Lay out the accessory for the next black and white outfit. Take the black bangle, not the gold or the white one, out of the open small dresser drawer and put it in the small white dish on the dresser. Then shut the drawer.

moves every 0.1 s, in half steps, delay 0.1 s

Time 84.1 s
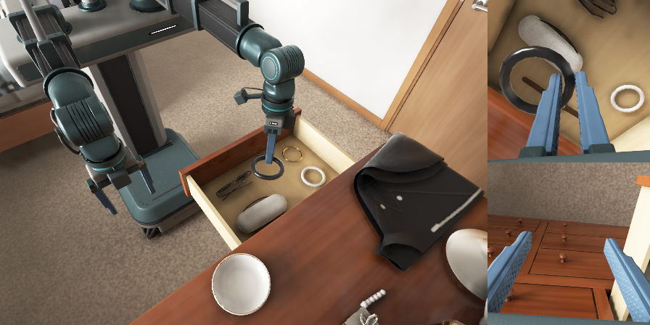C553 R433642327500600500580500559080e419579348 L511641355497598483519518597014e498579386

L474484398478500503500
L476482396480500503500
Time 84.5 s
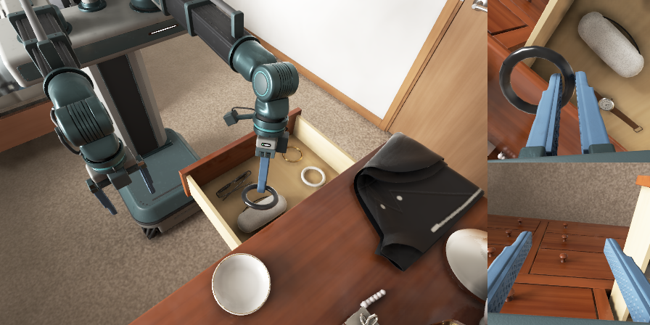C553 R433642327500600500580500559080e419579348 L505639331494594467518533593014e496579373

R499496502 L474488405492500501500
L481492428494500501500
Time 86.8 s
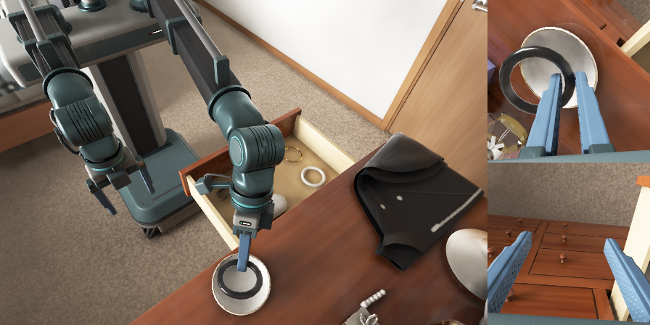C553 R433642327500600500580500559080e418579348 L495638290493593464517537591014e489579336

L503508502518500493500
L502508504519500492500
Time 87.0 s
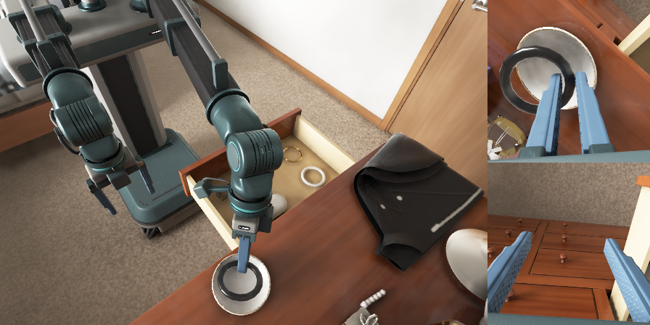C553 R433642327500600500580500559080e418579348 L495639290495594467518533593014e489579334

L500506503522498491500
L499504502520498493500
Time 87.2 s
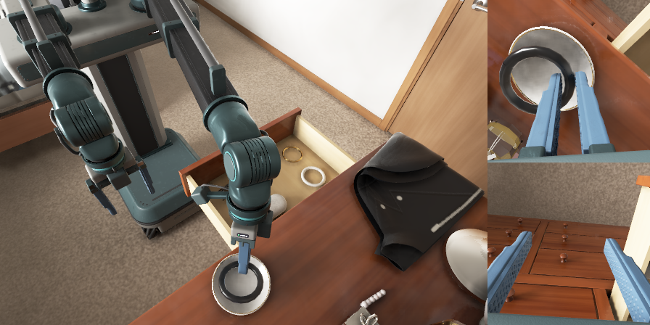C553 R433642327500600500580500559080e418579348 L496640290498597474519526595014e488579330

L499502502518500493500
L500500503512500494500
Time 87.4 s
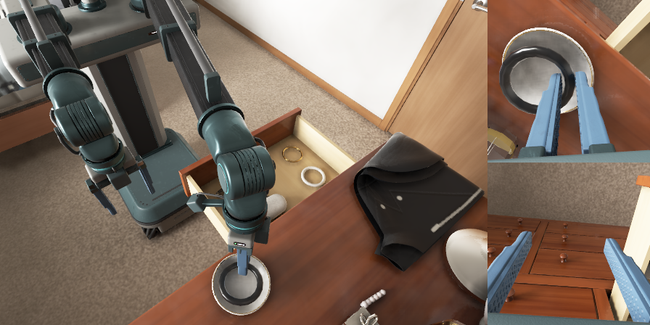C553 R433642327500600500580500559080e418579348 L496642290501598482519518597014e486579325

L500498500508500496515
L499496502504500498506
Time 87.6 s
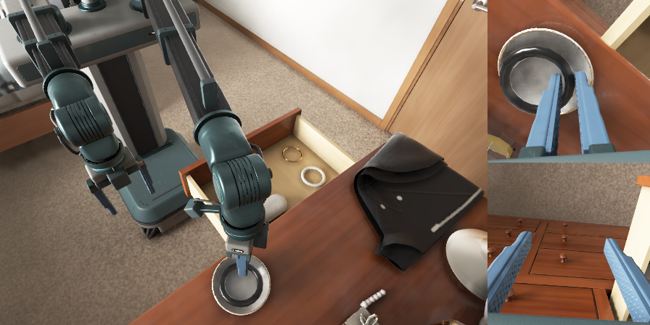C553 R433642327500600500580500559080e418579348 L496642290503599488519511597014e485579321

hold
hold
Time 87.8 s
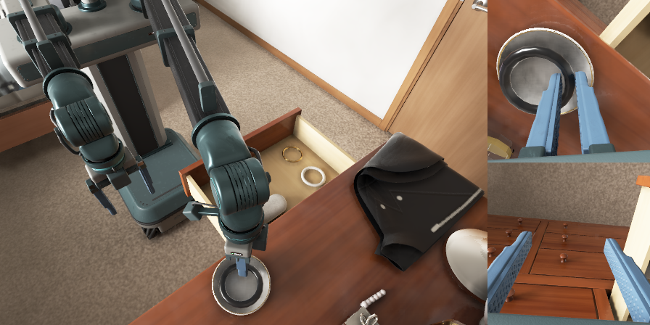C553 R433642327500600500580500559080e418579348 L496642290504599489519510598014e485579321

hold
hold
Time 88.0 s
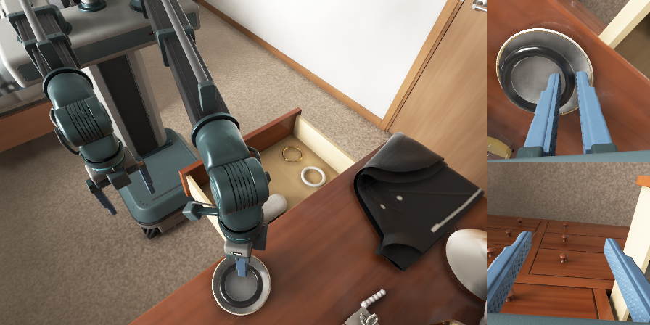C553 R433642327500600500580500559080e418579348 L496642290504599489519510598020e484579321

hold
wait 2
L500494500499500502500
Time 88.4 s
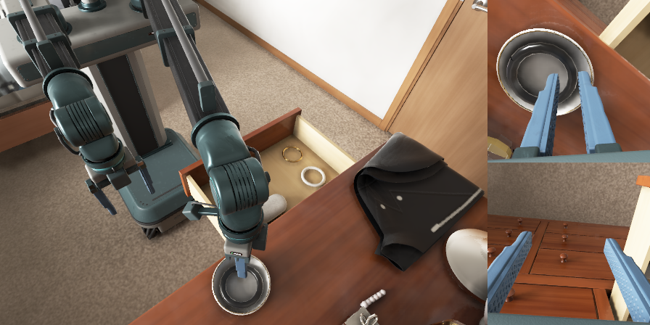C553 R433642327500600500580500559080e418579348 L496642290504599489519510598020e484579321

L498494499495500504500
L498492499491500506500
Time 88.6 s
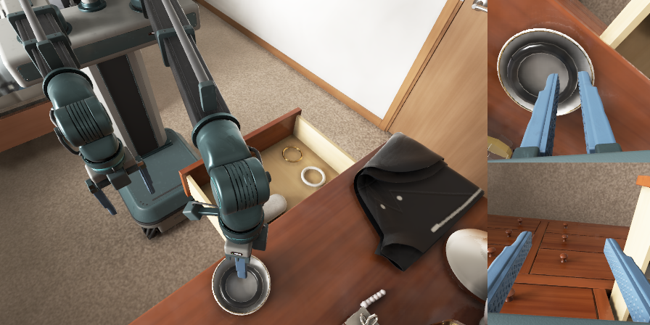C553 R433642327500600500580500559080e418579348 L496642290503599488519511598020e485579321

L498490499487500510500
L499488502482502511500
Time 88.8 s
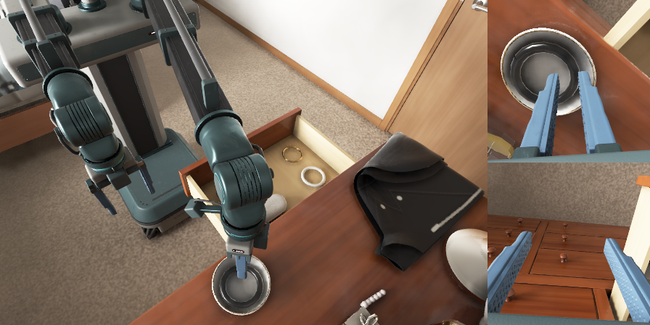C553 R433642327500600500580500559080e418579348 L495642290499598483519517597020e487579324

L501484506476502512500
L500478517472500511500
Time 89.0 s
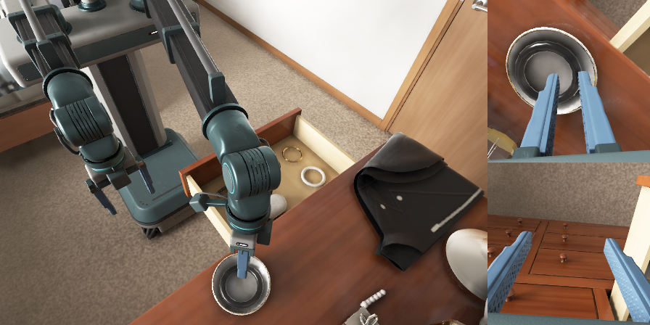C553 R433642327500600500580500559080e418579348 L496641290496597477519524595020e488579326

L502470531467500508500
L501466551465500506500
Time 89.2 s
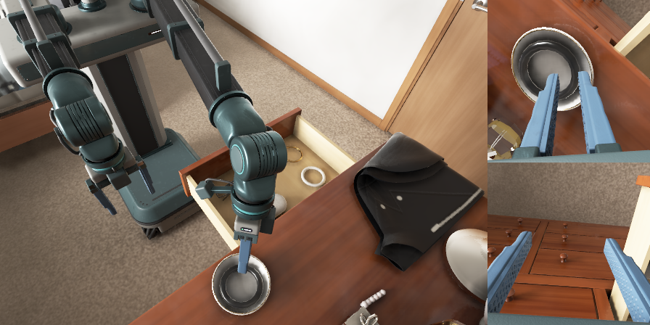C553 R433642327500600500580500559080e418579348 L496639292492594466518535592020e490579334

L503462570467500508480
L504462581470500507500
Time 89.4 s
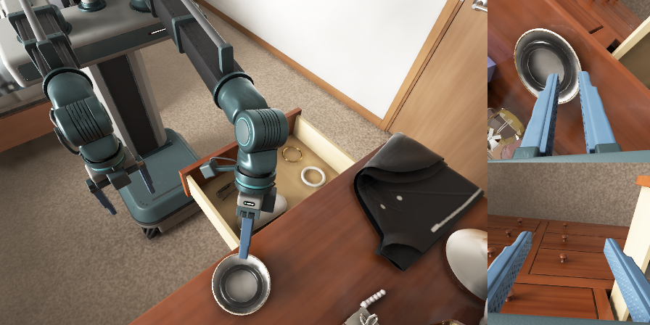C553 R433642327500600500580500559080e418579348 L496635298490588454517547587020e491579346

L503464590475500506500
L502468597478500506500
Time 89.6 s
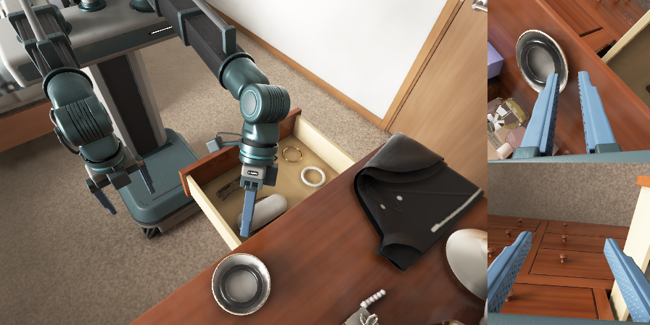C553 R433642327500600500580500559080e418579348 L497631307488582445515557581020e492579361

L503472602482500504500
L503476602486500502500
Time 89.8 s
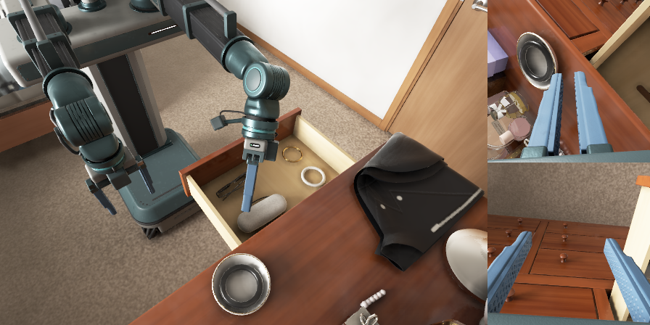C553 R433642327500600500580500559080e418579348 L497628318486578438514563576005e492579375

L502480604488500503500
L502484604490500503500
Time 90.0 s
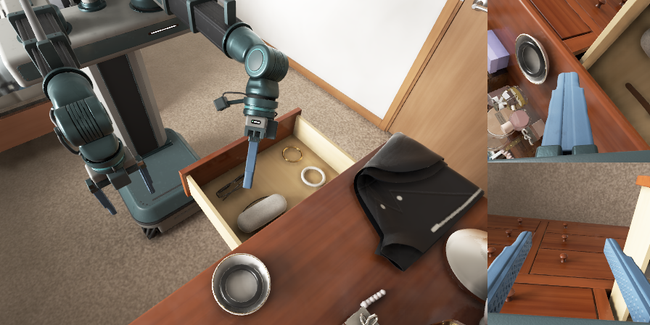C553 R433642327500600500580500559080e418579348 L497626329485574434513567573000e492579388

L503488605493500502500
L505492606
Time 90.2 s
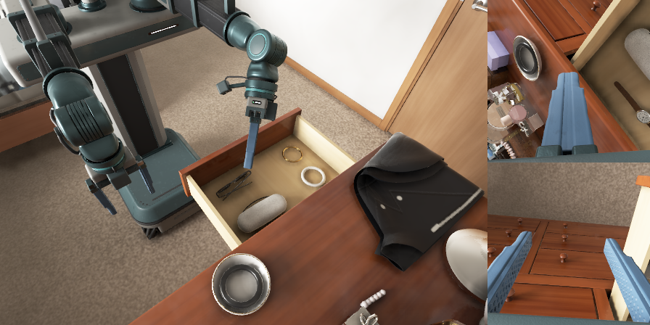C553 R433642327500600500580500559080e418579348 L498625344485572432512570570000e492579406

L505496606
L503496605
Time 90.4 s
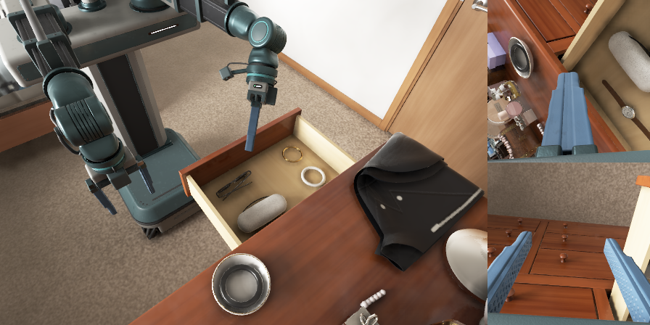C553 R433642327500600500580500559080e418579348 L499624356484571431512570570000e492579417

L502496607500500500500
L503498605
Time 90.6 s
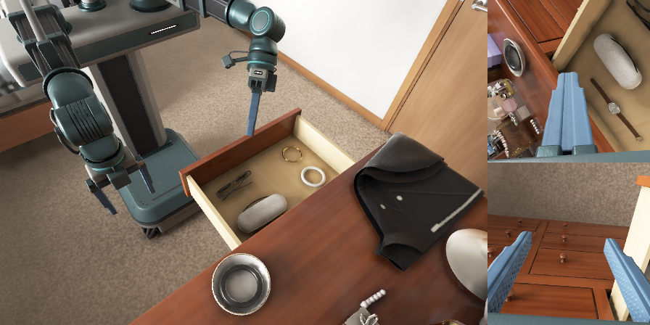C553 R433642327500600500580500559080e418579348 L499624364484571431512570570000e491579423

L503500605
L503500605
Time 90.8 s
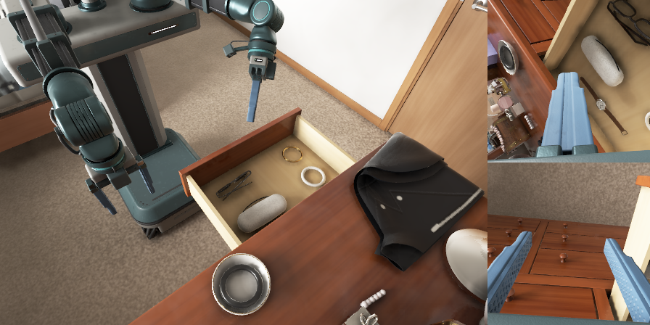C553 R433642327500600500580500559080e418579348 L500624379485571431512570570000e490579438

L505498606
L504498601
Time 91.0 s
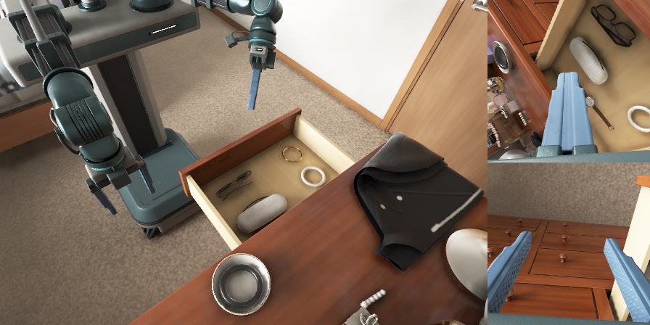C553 R433642327500600500580500559080e418579348 L500624388484571431512570570000e490579443

L503500590
L502500574
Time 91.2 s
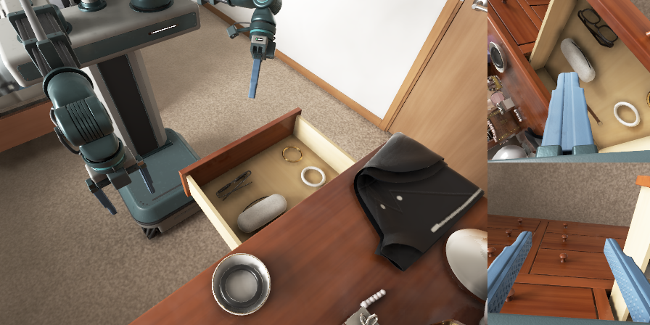C553 R433642327500600500580500559080e418579348 L501624399484571431512571570000e489579453

L501500561
L500498543
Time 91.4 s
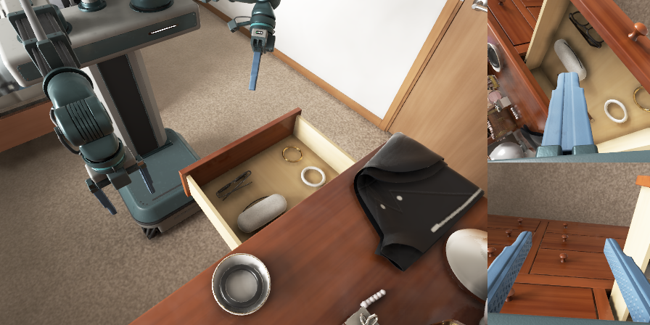C553 R433642327500600500580500559080e418579348 L501624406484571431512570570000e489579460

L498498526
L498500513
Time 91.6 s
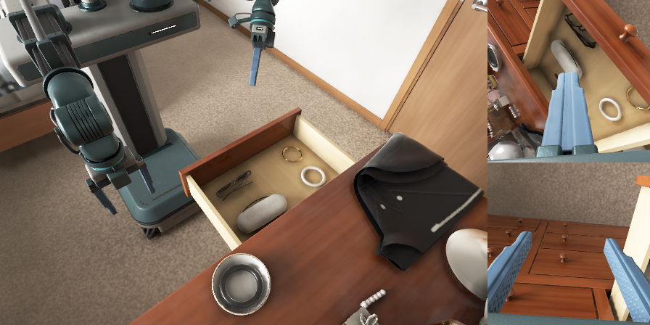C553 R433642327500600500580500559080e418579348 L501624410484571431512571570000e489579464

hold
hold
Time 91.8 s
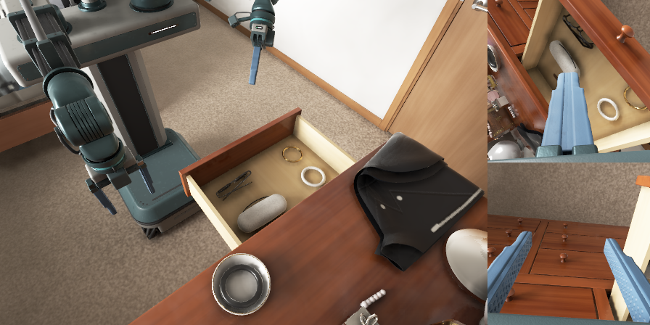C553 R433642327500600500580500559080e418579348 L501624411484571432512570570000e488579465

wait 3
L496498502
hold
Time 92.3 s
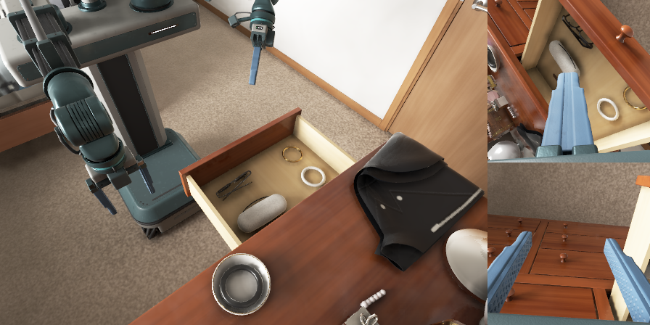C553 R433642327500600500580500559080e419579348 L501624411484571432512570570000e488579465

hold
hold
R499500502 L499500502
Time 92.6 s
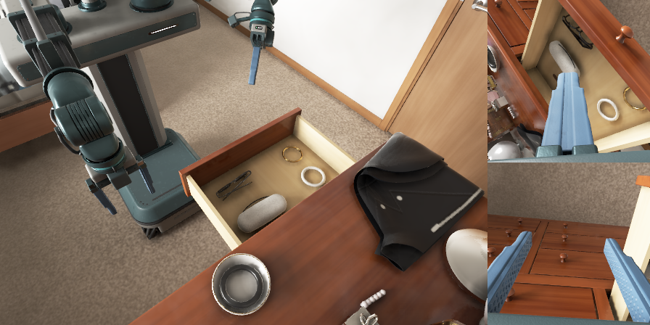C553 R433642327500600500580500559080e419579348 L501624411484571432512570570000e488579465

R499508502e499512502 L499508502e500512500
R499520502e499522502 L499520502e500522500
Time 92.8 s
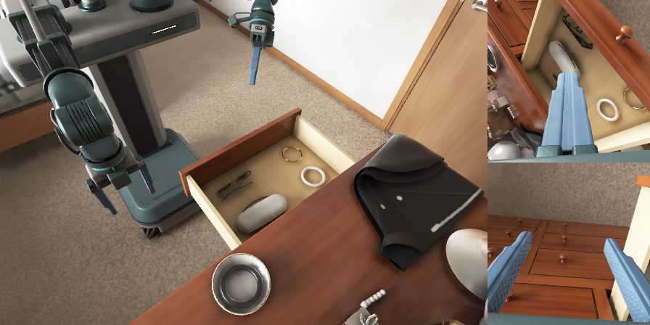C553 R433643327500600500580500559080e418580348 L501625411484571432512570570000e488580465

R499532502e499534502 L499532502e500534500
R499542502e499540502 L499542502e500540500
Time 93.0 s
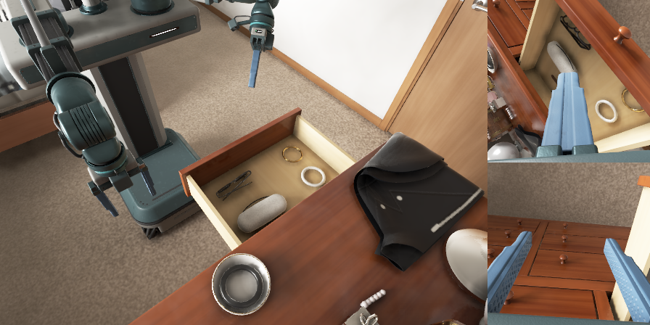C553 R433646328500600500580500559080e419582348 L501628411484571431512570570000e488582465

R499550502e499544502 L499550502e500544497
R499556502e499544502 L499554502e499544494
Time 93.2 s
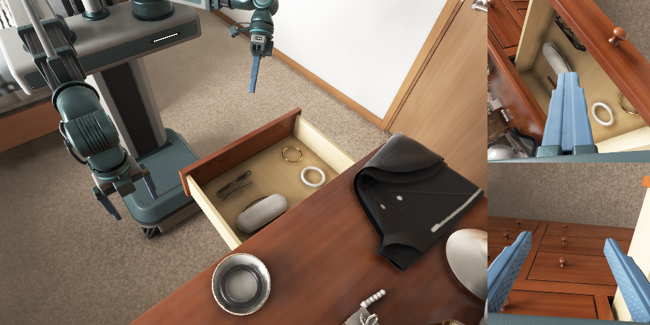C553 R433650328500600500580500559080e419586348 L501633411484571432512570570000e488586465

R499552502e500542500 L497550500e500542497
R497554500e500542500 L497548500e498542499
